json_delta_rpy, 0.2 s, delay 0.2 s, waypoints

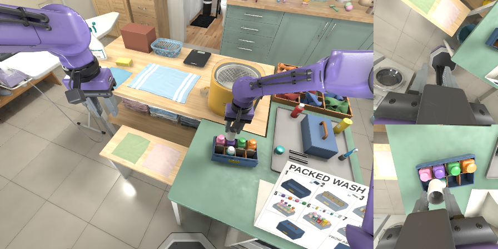R 534 -188 188, 0 0 -100, -17 -99 0, 36. L 449 226 391, 0 -1 -100, 0 -100 1, 35. Base. Head 0 52. Camera 125 0 741, 62 0 -79, 0 -100 0

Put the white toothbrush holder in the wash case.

{"right": {"position": {"x": -20.0, "y": 35.0, "z": -35.0}, "rotation": {"roll": 0.1, "pitch": 0.1, "yaw": 0.2}, "grip": 0.28}, "left": {"position": {"x": -0.7, "y": 0.6, "z": 0.3}}, "head": {"pan": 0.1, "tilt": 0.0}}
